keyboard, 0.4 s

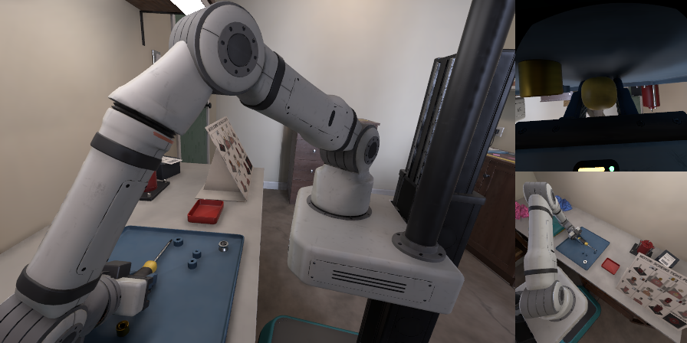R -211 366 387, 6 50 86, -100 0 7, 33. Base. Camera 1164, 2 31 95, 100 -6 0

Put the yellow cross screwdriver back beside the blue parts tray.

> z14
